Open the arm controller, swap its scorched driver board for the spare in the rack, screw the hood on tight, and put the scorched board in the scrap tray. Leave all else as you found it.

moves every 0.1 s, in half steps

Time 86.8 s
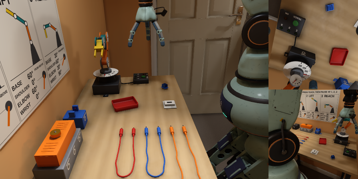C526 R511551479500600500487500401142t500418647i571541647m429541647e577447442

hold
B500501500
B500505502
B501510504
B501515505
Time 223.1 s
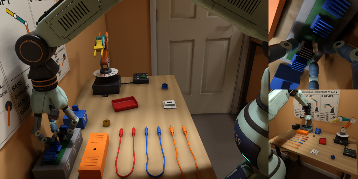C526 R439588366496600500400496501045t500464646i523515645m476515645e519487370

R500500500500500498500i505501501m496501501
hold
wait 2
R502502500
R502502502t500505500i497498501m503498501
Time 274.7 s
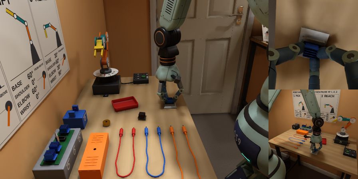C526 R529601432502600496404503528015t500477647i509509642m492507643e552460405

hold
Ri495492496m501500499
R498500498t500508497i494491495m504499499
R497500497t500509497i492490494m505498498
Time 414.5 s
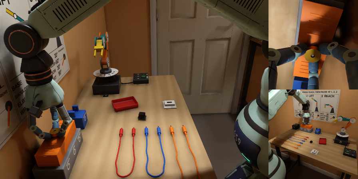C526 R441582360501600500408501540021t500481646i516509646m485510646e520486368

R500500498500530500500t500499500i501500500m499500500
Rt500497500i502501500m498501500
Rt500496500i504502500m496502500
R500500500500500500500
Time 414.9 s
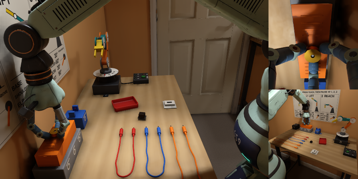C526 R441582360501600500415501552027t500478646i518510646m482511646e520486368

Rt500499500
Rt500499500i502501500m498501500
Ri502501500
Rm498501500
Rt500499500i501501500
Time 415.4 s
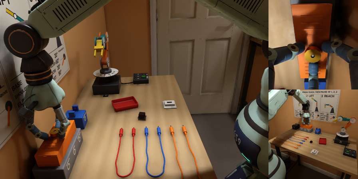C526 R441582360501600500415501552033t500476646i522512646m479513646e520486368

R500500500500476500500t500499501
R500500500500436500500
R498500500500412500500
R498500500500406500500
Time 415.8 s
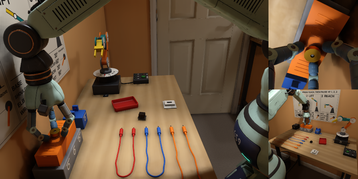C526 R441582360501600500400501505035t500475647i522513646m478513646e520486368

R500500500500408500500
R500500500500408500500
R500500500500430500500
R500500500500470500500
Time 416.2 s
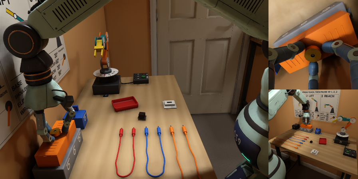C526 R441582360501600500412501452035t500475647i522513646m478513646e520486368

hold
Rt500502500
Rt500505500i496498501m503498501
Rt500505500i496498501
R502500500t500505500i496498500m503498500
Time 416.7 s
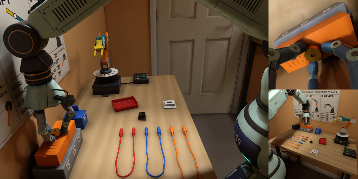C526 R441582360501600500414501449030t500478647i520512647m480512647e520486368

Rt500500499i495497500m505497500
Rt500503499i497498499m503498499
Rt500507497i491495496m508495496
Rt500513495i486492492m512492493
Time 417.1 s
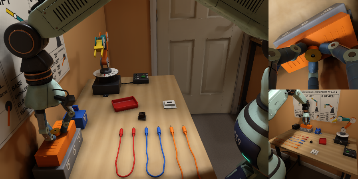C526 R441582360501600500414501450024t500479647i517510647m483510647e521486368

Rt500514494i484491491m514491492
hold
Rt500511495i487492493m512493494
R498500500500524500500t500512495i485491492m514492493
R498500502500562500500
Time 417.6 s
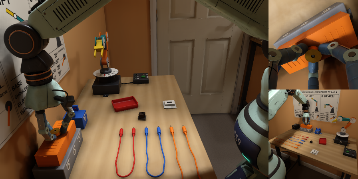C526 R441582360501600500410501456021t500481646i517509646m485510646e520486367

R498500502500588500500t500510495i487494493m511493494
R498500500500594500500t500509496i488495494m508493495
R500498500500594500500t500511495i486495493m509492494
R500498500500594500500t500512494i485494492m511492493
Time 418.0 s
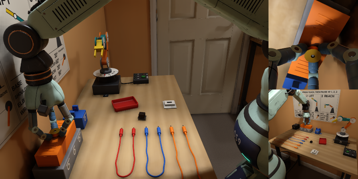C526 R441582360501600500403501524021t500481646i517509646m484509646e520486368

R500498500500568500500t500513494i484493492m513491493
R500498500500530502500i485493492
Rt500510496i487494494m511493494
R500498502500500500500t500508497i490496496m509494496
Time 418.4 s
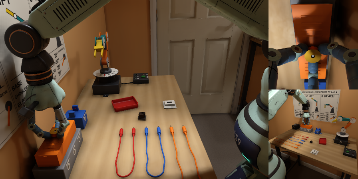C526 R441582360500600499415501552021t500481646i516509646m484509646e521485368

Ri490496495
Rm508494496
R500500500t500504498i495498498m504497498
Rt500500499i501500500m500500499
Rt500498500i502501500m498501500
Rt500496500i504502500m496502500
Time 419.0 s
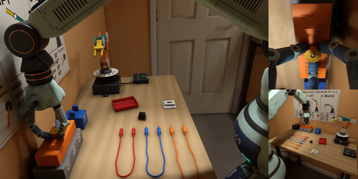C526 R441582360501600499415501552026t500478646i518510646m482510646e520486368

hold
Ri503502500
Rt500499500
Rt500499500i501501500m499501500
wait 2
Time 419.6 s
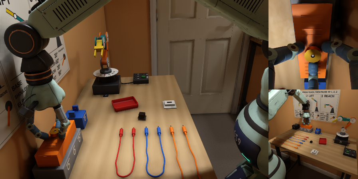C526 R441582360501600499415501552033t500475646i522512646m479512646e520486368

R500500500500476500500m499501500
R500500500500436500500
R500500500500412500500
R500500500500406500500
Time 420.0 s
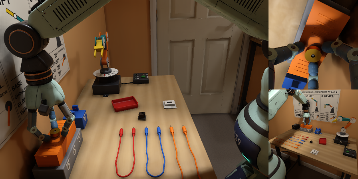C526 R441582360501600500400501505034t500475646i522512646m478513646e520486368

R500498500500408500500
R500498500500408500500
R498500500500430500500
R498500500500470500500
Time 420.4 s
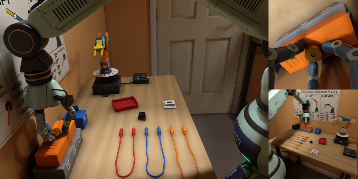C526 R441582360501600500413501450034t500475646i522512646m478513646e520486368

R500500500
Rt500501500i499500500
Rt500505500i496498500m503498500
hold
Rt500505500i496498500
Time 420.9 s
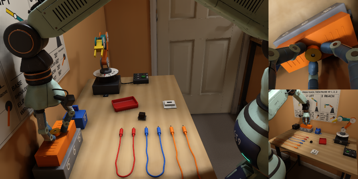C526 R441582360501600500414501449030t500478646i520511646m479512646e520486368

Rt500502500i496498500m503498500
Rt500499500m503498501
Ri501500500
Rt500501499i499499499m499500500
Rt500507498i492495497m506497497
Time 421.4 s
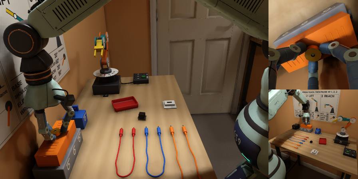C526 R441582360501600500414501450025t500478647i518510647m482510647e520486368

R500500500500524500500t500511496i487493494m511494494
R500500498500562500500t500507498i492495497m506496497
R500500498500588500500t500507497i491495495m507496496
R500500498500594500500t500508497i489494495m509495496
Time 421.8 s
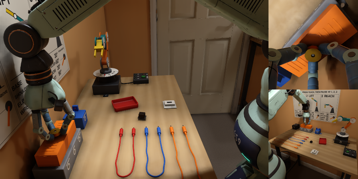C526 R441582360501600500401501487022t500480646i516509646m483509646e520486368

R500500500500594500500t500510496i488493494m511494495
R500500500500594500500t500511495i487492493m512494494
R500500500500570500500t500505498i494496497m506497497
R498500500500532500500t500499500i501500500m499500500
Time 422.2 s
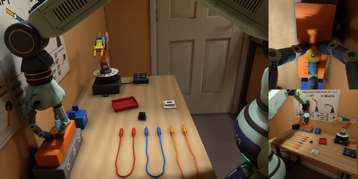C526 R441582360501600500413501550022t500481646i516509646m483509646e520486368

Rt500497500i502501500m498501500
Rt500495500i504502500m496502500
R500500500i503502500m497502500
hold
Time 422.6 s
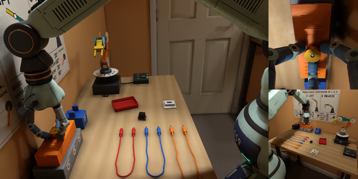C526 R441582360501600499415501552030t500476646i519511646m480511646e520486368

Ri502502500
Ri502501500m499501500
hold
hold
R500500500500474500500
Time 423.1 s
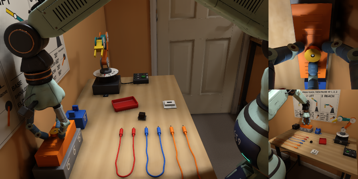C526 R441582360501600500414501550034t500475646i522512646m478512646e520486368

R498500498500436500500
R498500498500412500500
R500500500500406500500
R500500500500406500500
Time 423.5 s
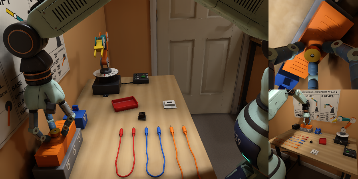C526 R441582360501600500401501487034t500475646i522512646m478512646e520486368

R500500500500406500500
R500500500500430500500
R500500500500470500500
R500500500500494500500
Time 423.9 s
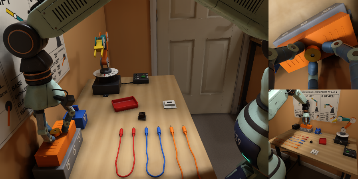C526 R441582360501600500414501449034t500475646i522512646m478512646e520486367

Rt500501500i499500500
Rt500505500i496498500m504498500
hold
Rt500505500i496497500
Rt500499500i496497500m504498500
